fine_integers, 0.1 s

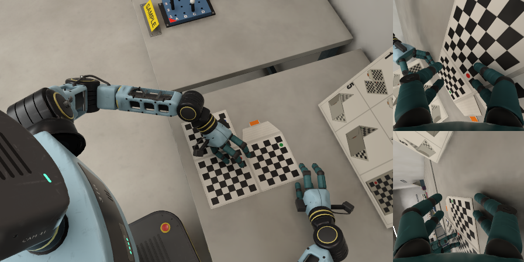R 605 -54 42, 39 77 -50, -23 -45 -87, 57, tips 19 -37 131, 19 36 131, -19 36 131, -19 -37 131. L 455 93 39, 33 -65 -68, -30 61 -73, 55, tips 19 34 131, 19 -37 131, -19 -37 131, -19 35 131. Base. Camera 236 -164 938, 15 40 -91, 89 -44 -4
60480,-5438,4203,-20486,4931,-2842,5665,1857,-3673,13127,1857,3613,13122,-1857,3634,13092,-1857,-3723,13105,45494,9320,3926,-6247,26442,-11531,5479,1855,3445,13115,1857,-3653,13124,-1857,-3652,13124,-1857,3473,13102,0,0,0

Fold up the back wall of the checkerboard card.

60744,-4505,3955,-20523,4951,-2834,5783,1857,-3692,13128,1857,3668,13129,-1857,3730,13099,-1857,-3733,13098,45293,9486,2511,-6287,26521,-11493,8446,1855,6445,12815,1857,-3687,13126,-1857,-3687,13126,-1857,6373,12802,-12,-3,2
